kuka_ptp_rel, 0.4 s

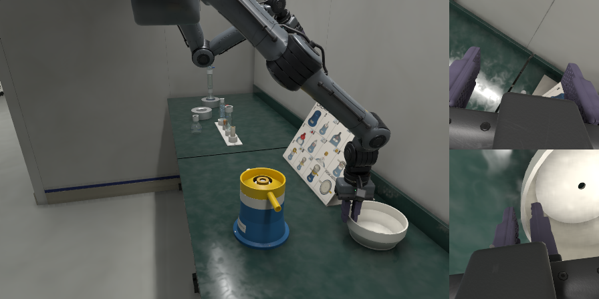R joints 41 30 -70 38 -51 -18 10, 474 -360 71, 0 0 -100, 97 -26 0, 18. L joints 16 22 -13 116 24 -94 15, 574 334 501, 61 25 -75, 40 -92 2, 94. Torso joints 767. Base. Camera -40 -1040 642, 18 89 -41, 98 -21 -2

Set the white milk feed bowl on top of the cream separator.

R: PTP_REL {A1 0.01, A2 -0.28, A3 -0.07, A4 -0.59, A5 0.19, A6 0.20, A7 -0.27}
R: GRIP(0.0)
